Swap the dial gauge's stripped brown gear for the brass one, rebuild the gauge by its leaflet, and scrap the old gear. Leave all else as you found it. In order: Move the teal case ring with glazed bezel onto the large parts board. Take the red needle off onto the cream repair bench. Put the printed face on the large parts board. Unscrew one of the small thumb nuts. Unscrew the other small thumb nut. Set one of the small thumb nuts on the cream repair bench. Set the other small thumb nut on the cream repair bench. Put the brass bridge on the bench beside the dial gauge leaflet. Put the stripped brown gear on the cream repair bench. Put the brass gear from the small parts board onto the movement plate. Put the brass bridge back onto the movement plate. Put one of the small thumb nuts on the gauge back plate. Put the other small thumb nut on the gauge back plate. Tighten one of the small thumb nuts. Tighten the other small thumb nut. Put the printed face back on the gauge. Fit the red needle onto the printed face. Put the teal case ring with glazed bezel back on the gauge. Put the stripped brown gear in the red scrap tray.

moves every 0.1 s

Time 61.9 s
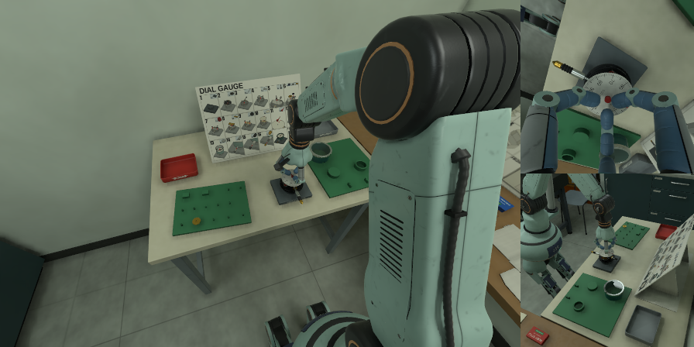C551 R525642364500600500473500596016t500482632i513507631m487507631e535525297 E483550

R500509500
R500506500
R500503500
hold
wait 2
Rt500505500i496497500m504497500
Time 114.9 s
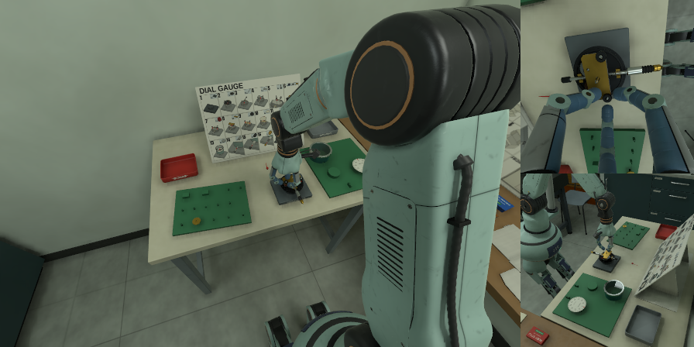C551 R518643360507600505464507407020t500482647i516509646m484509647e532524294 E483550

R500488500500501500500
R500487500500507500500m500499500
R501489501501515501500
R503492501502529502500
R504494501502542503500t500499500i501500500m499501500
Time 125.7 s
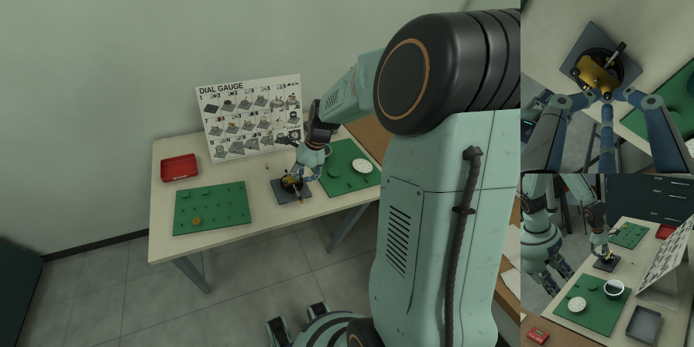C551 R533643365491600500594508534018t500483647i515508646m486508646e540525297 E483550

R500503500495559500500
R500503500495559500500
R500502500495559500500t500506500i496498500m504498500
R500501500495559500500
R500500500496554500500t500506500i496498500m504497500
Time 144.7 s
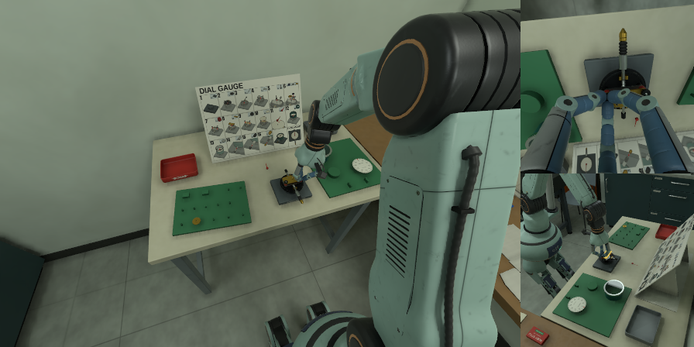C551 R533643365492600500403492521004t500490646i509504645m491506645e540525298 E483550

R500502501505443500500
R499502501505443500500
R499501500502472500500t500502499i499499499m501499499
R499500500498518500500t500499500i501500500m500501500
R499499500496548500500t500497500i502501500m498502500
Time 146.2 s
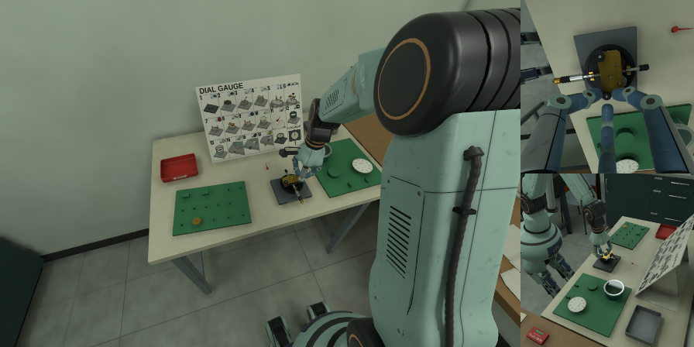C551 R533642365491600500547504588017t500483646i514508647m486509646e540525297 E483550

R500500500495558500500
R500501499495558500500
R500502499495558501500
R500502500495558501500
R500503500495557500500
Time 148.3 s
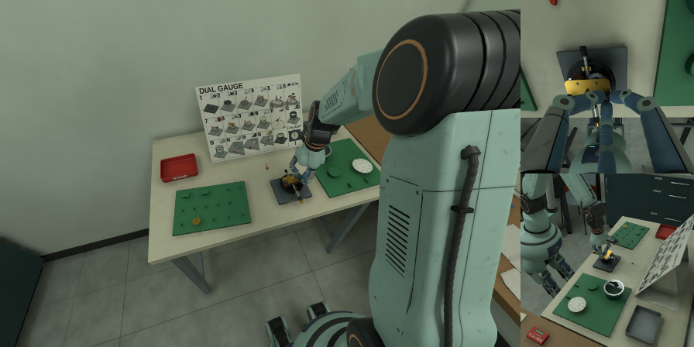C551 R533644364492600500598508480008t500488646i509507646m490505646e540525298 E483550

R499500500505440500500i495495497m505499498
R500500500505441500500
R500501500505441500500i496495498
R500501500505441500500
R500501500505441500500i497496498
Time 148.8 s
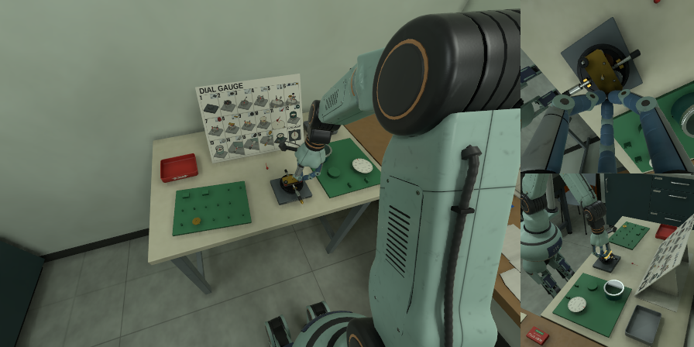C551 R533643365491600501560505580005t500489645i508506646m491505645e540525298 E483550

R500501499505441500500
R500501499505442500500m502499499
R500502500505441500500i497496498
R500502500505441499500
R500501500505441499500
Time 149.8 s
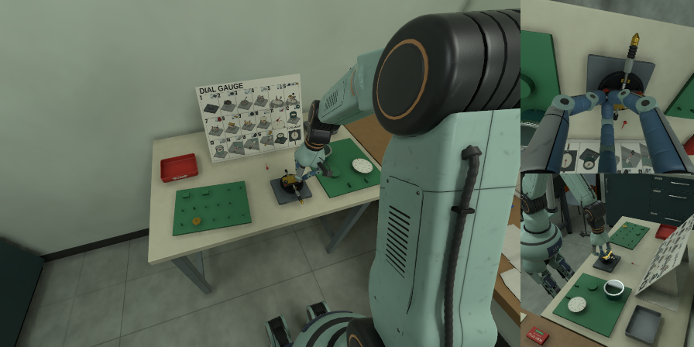C551 R533643365491600501400491499004t500489645i508505645m492505645e540525298 E483550

R501502500505441500500
R500502500505441500500
R500502501505441500500
R501502501505449499500t500501500i499497499m501499500
R501502501503471500500i500499500m500499500
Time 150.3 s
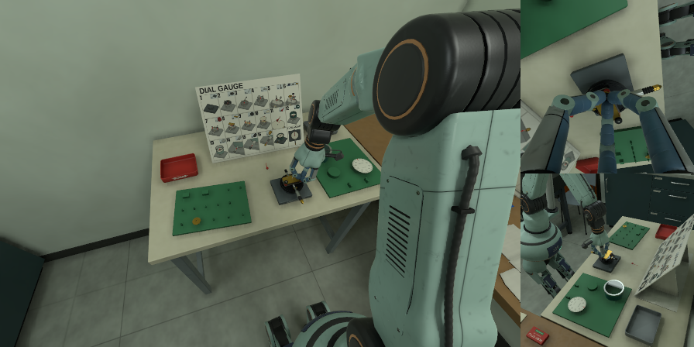C551 R533643365491600501448496414004t500489645i508505645m491505645e540525298 E483550

R500502501501491500500t500498500i502501500m499501500
R500502501t500496500i504502500m497502500
R500502500500500500500i503501500
R500501500
Rt500501500
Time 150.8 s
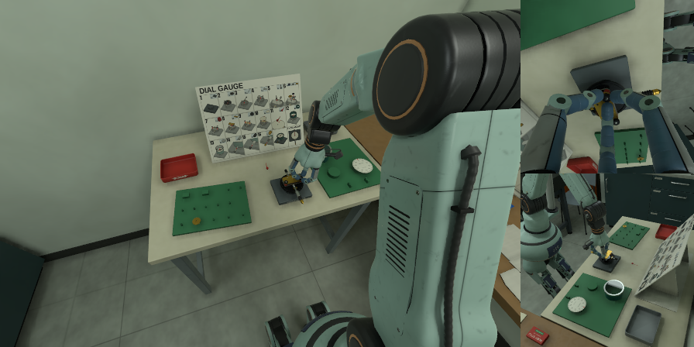C551 R533644364491600500451496413011t500485645i511507645m489507645e540525298 E483550

Rt500501500
hold
hold
R500496500500504500500
R500491500499511499500
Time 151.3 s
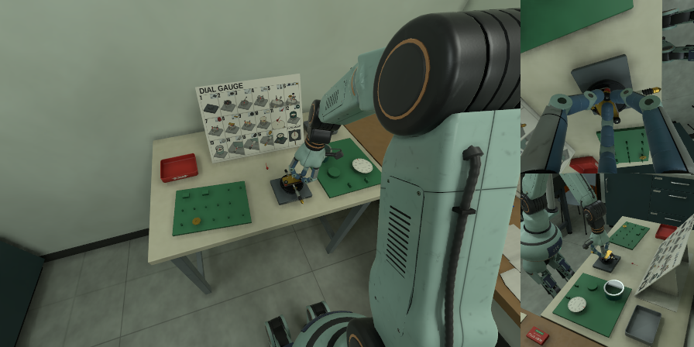C551 R533642364491600501447496415011t500486645i511507645m489507645e540525297 E483550

R500489500498525498500t500499500i503501500m498501500
R500490500497539497500t500498501i504502501m497501501
R499493500497547497500t500497501m497502501
R499496500497551497500t500497501
R499498500498549497500t500498501i502501501m498501501
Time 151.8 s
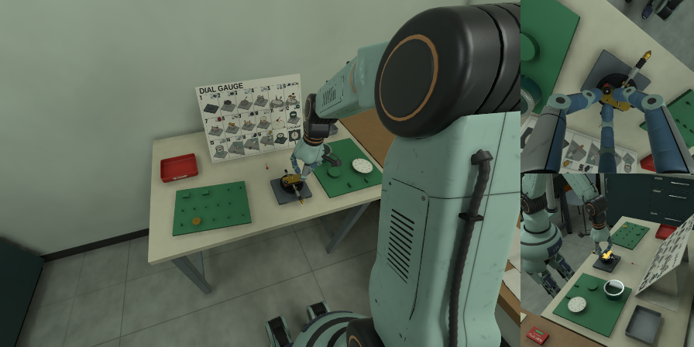C551 R533638365497600500402497478018t500483646i514509646m486509646e539524295 E483550

R499499500499546497500
R500500500499534498500
R500500500499522499500
R500500500500510499500
hold
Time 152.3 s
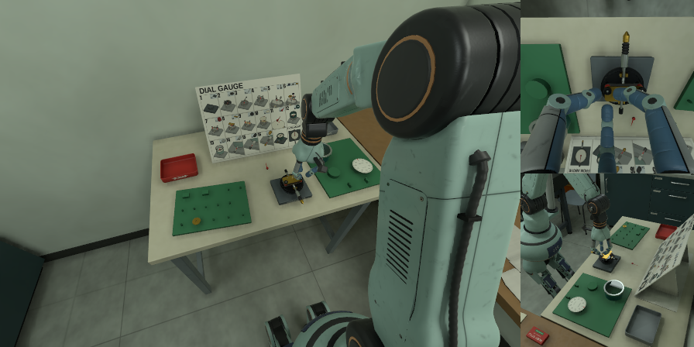C551 R533638364500600500403500523020t500482646i516509646m485509647e538524295 E483550

hold
Rt500499500
Rt500491503i508504503m492505503
Rt500470506i526515506m474515506
Rt500454504i543525503m457525503
Rt500449497i545526497m455526497
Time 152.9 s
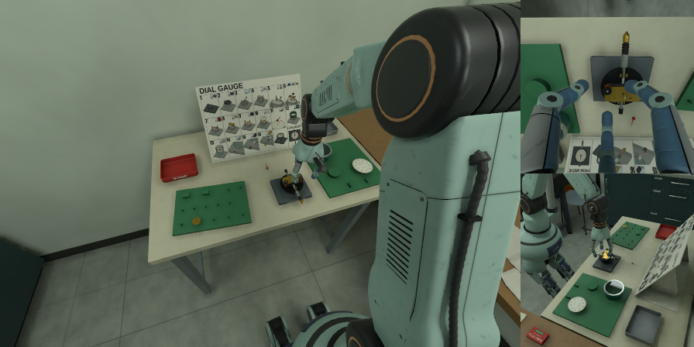C551 R533638364500600500403500523077t500453653i540523653m460523653e538524295 E483550

Rt500467495i531518494m469518494
Rt500482495
hold
hold
R500501500t500506500i496498499m504498499
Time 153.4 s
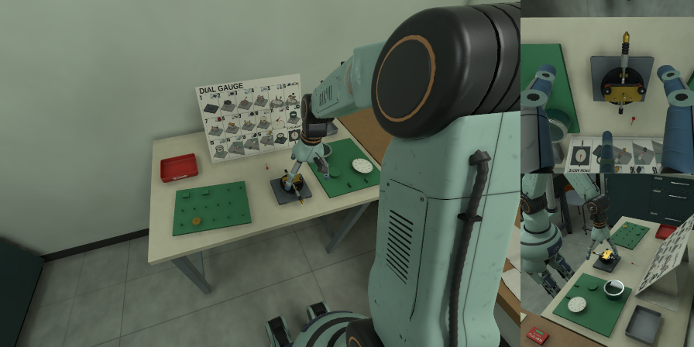C551 R533638364500600500403500523142t500417647i570541647m430540647e538524295 E483550

R500502500t500513500i490494500m509495500
R500502500t500512500i490494500m509495500
R500502500t500509499i491494499m509495499
R500502500t500506499i491495499m509495499
R500503500t500505500i490495500m509495500
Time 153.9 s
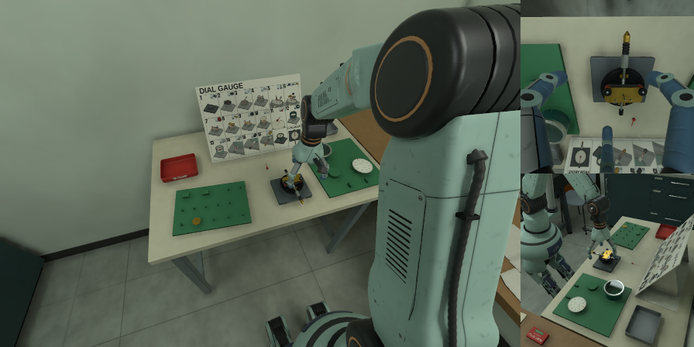C551 R533639365500600500403500523114t500434647i555532646m444532647e538524296 E483550

Rt500506500i489494500m510494500
R500502500t500507500i489494500m510494500
R500502500t500508500i490494500m510494500
R499502500t500508500i490494496m510494498
R499502500t500508500i490494492m510494494
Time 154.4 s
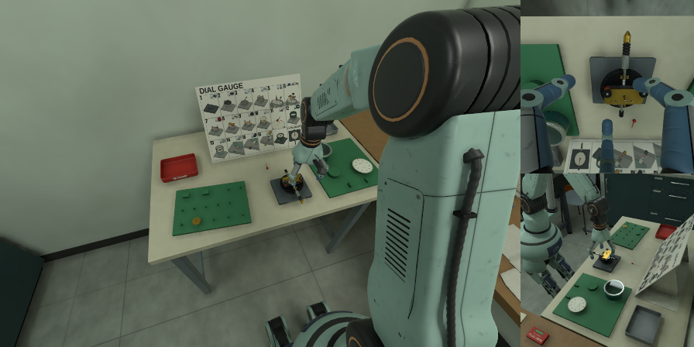C551 R532641364500600500403500523083t500445647i539523646m459524646e538524296 E483550

R500502500t500508500i488493487m510494490
R501503500t500508500i489494490m511493488
Rt500512494i490494495m510494492
R500502500t500512490i492495498m510495496
R500502500t500512488m507496499
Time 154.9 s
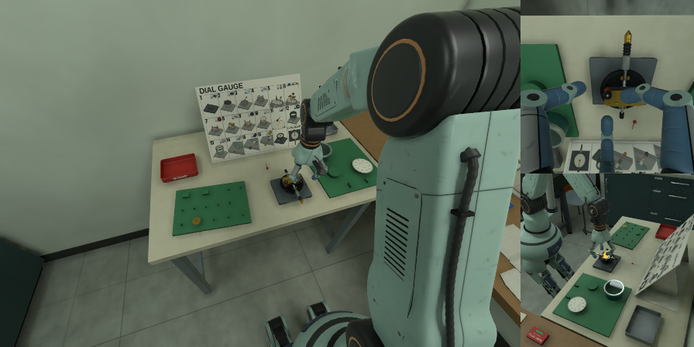C551 R533642365500600500403500523046t500462641i523513633m476514633e538525297 E483550

R500503500t500511492
Rt500509496
R500502500t500507498
R500502500t500505499i498499500m502499500
Rt500504500
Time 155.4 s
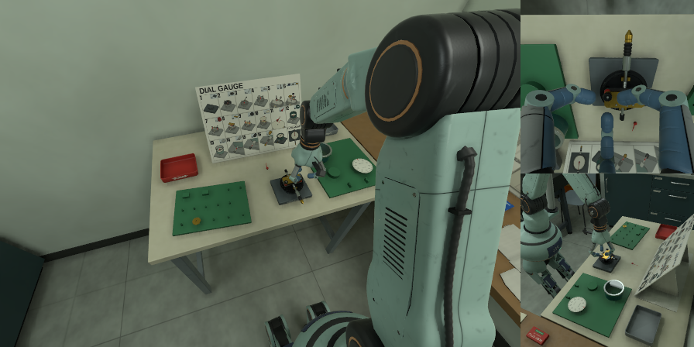C551 R533643365500600500403500523031t500475632i520511632m480511633e538525297 E483550

Rt500504499i498499499m502499499
Rt500507497i494496496m507496496
Rt500501499i497498499m503498499
Rt500504498i493496496m507496496
R500501500t500498502i503502502m497502502
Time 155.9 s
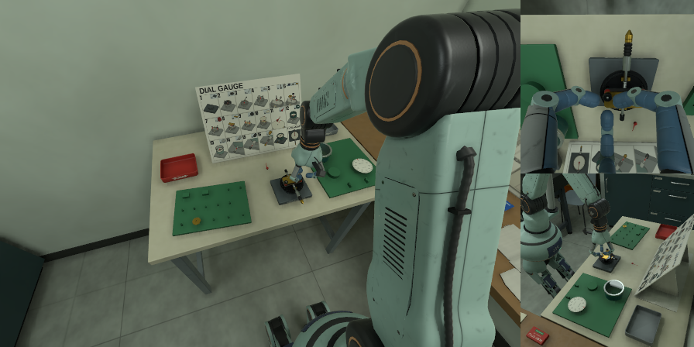C551 R533643365500600500403500523018t500481631i514508630m486508630e538525297 E483550

R500505500
R500510500
R499510500
R499507500
R500503500
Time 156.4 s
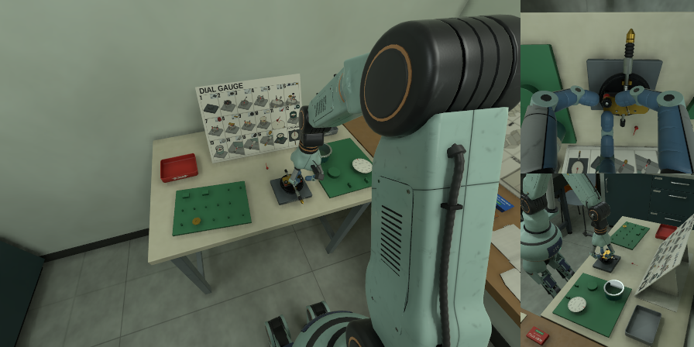C551 R532647365500600500403500523025t500479632i518510632m483510632e538527299 E483550

hold
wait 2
Rt500506500i496498500m504498500
hold
Rt500505500m504498500
Rt500504500i496498500m504498500
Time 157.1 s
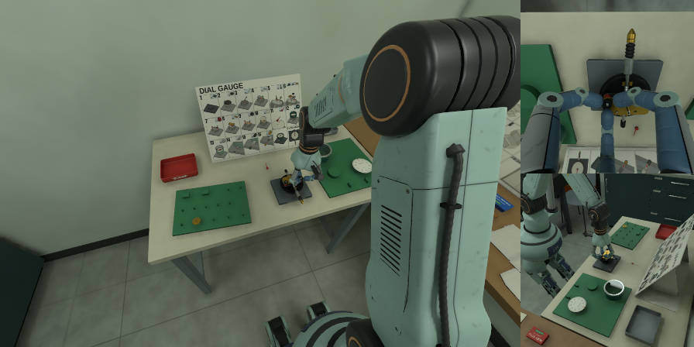C551 R532647365500600500403500523016t500485632i514508632m486508632e538527300 E483550

Rt500504500m504498500
Rt500504500i496498500m504497500
Rt500499500i496498500m504497500
Rt500500499i500500499m501499499
Rt500503498i498498498m503498497
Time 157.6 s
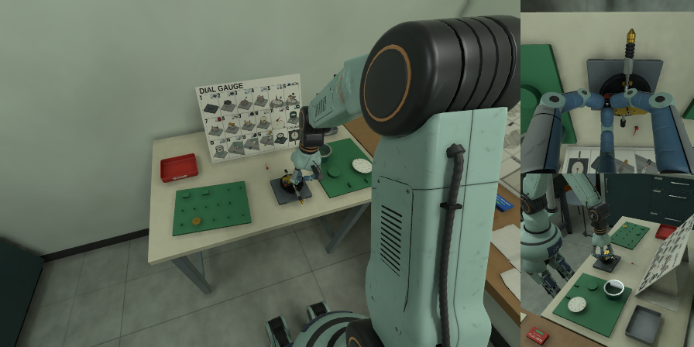C551 R532647365500600500403500523010t500487633i511507633m489506633e538527300 E483550

Rt500505497i497498497m504498496
Rt500504498m504498497
Ri496498498
hold
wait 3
R500498500
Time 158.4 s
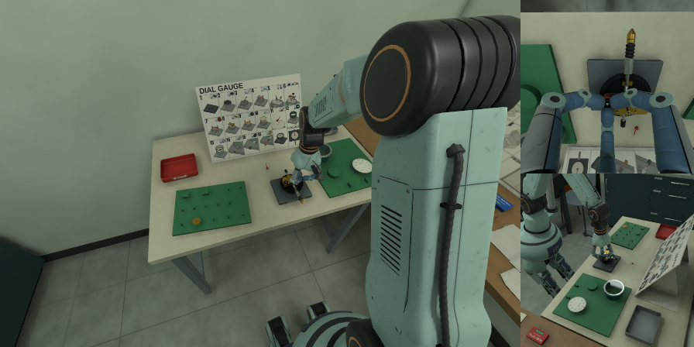C551 R532647365500600500403500523008t500488632i511507632m490506632e538527300 E483550

R500495500
R500493500
R500494500i496497497m504497497
R500496500t500504497i495497496m505496496
hold
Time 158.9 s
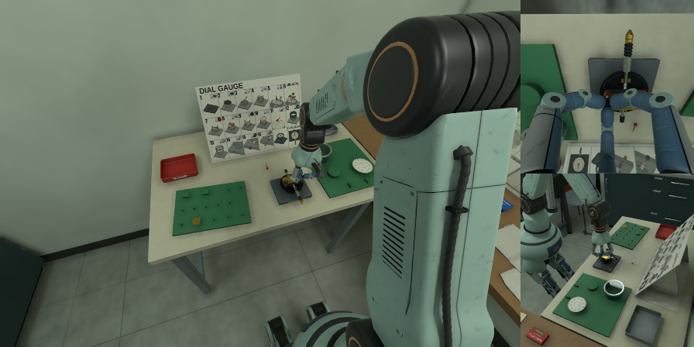C551 R532644365500600500403500523008t500488632i511506632m490506632e538526298 E483550

hold
hold
R500495500
R499489500
R491489503
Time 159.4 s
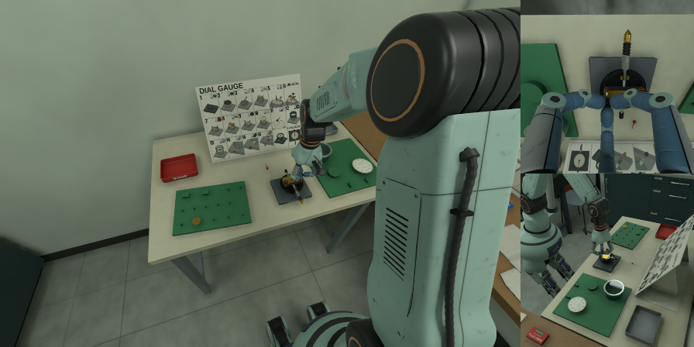C551 R532641365500600500403500523008t500488632i511506632m490506632e538525297 E483550

R480492508
R465495515
R453497519
R446499522
R444502523500500501500
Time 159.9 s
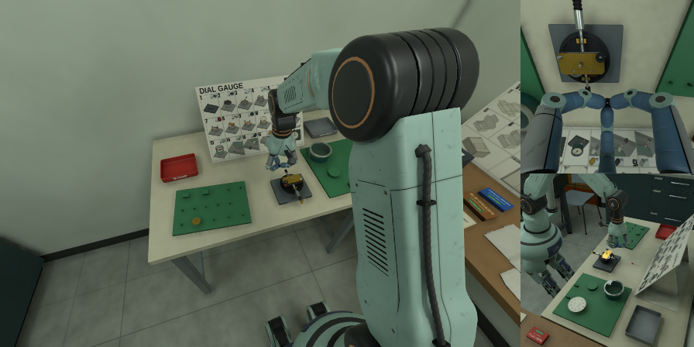C551 R509639374501600500403501523008t500488632i511507632m490506632e531530302 E483550

R447511522
R456521518
R473532511
R487540505
R497540502
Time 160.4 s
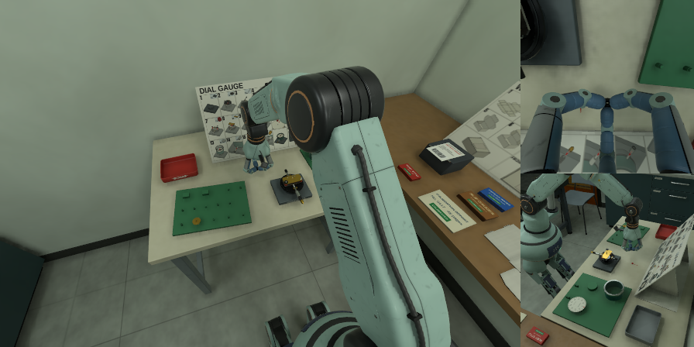C551 R493654381500600499403500523008t500488632i511506632m490506632e520543313 E483550

R500536501
R501524500
R501514499
R500505500
R500502500t500503498i497497498m504498497
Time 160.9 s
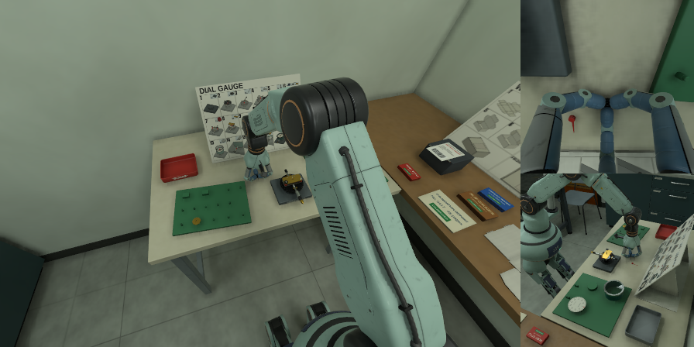C551 R493664381500600500403500523008t500488632i511506632m490506632e519549316 E483550

Rt500501499i499499499m501499499
Rt500499500i501501500m499501500
Rt500497500i503502500m497502500
Rt500494500i505503500m495503500
Rt500493500i505503500m494503500
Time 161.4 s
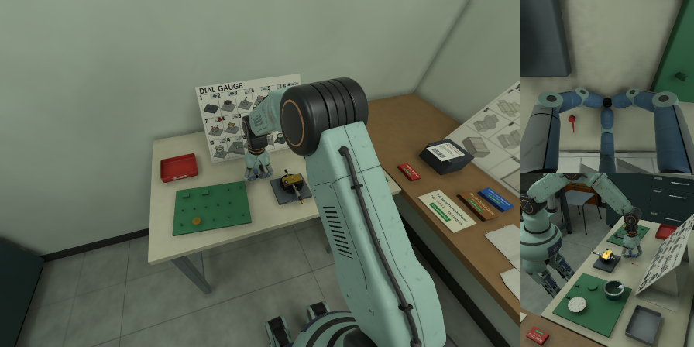C551 R493664381500600500403500523016t500484632i514508632m486508632e519549316 E483550

Ri504502501m495503501
Rt500497500
hold
hold
hold
R500493500
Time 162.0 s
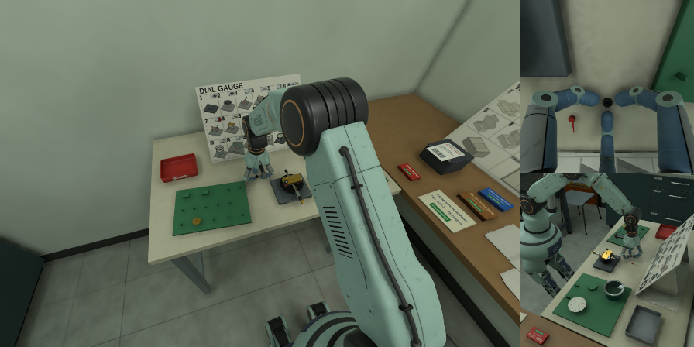C551 R493664381500600500403500523024t500480632i517510632m482510633e519549316 E483550

R500485500
R500472500
R501459500
R505452496500501500500
R512453490500503500500i501501500
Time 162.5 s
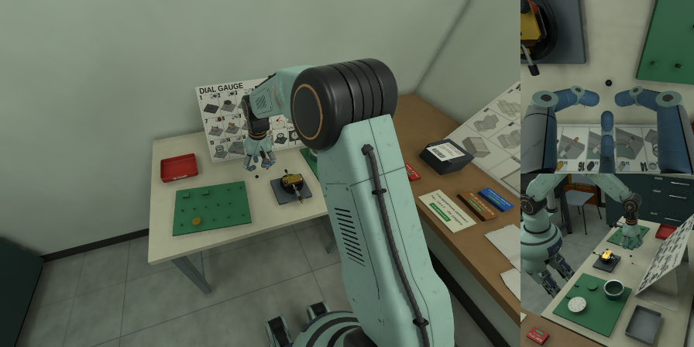C551 R494644380500600501403499524024t500480632i517510632m482510633e522540310 E483550

R524464481499507500500
R534478473499510500500
R540489468499512499500
R542497467499512499500
R536502472500510500500
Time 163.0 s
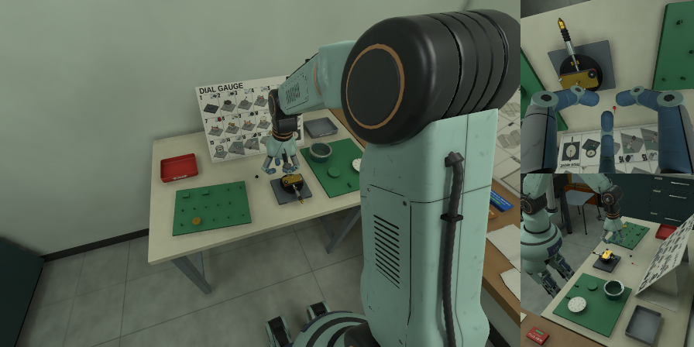C551 R514635364500600500409499543025t500479632i518511632m482510633e531525296 E483550

R525504480500507500500
R514507489499504499500
R505508497
R501506500
hold
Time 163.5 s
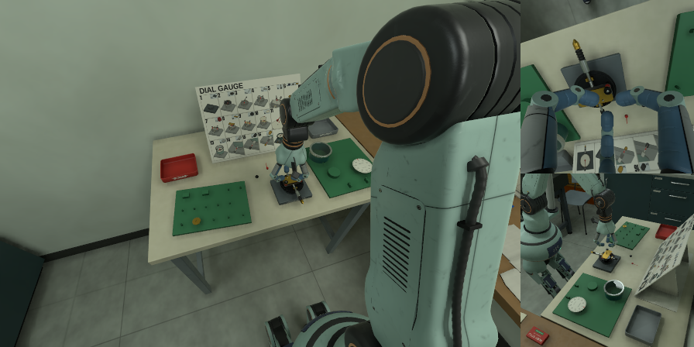C551 R519638360500600500412500547025t500479632i518511632m482510633e534523293 E483550

hold
hold
R499505500
R499512499
R499517499
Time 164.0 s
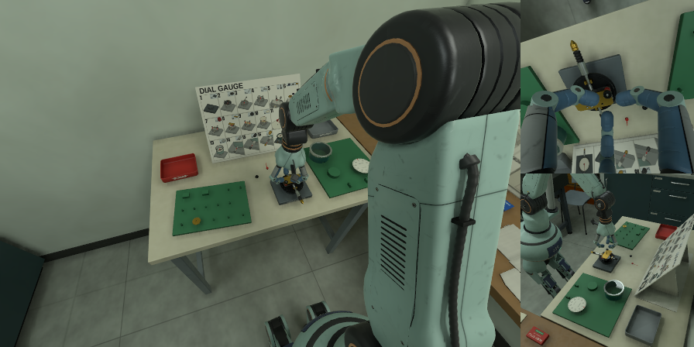C551 R519642360500600500412500547025t500479632i518511632m482510633e534524294 E483550

R500518500
R500514500
R500508500
hold
hold
Rt500505500i496497500m505497500
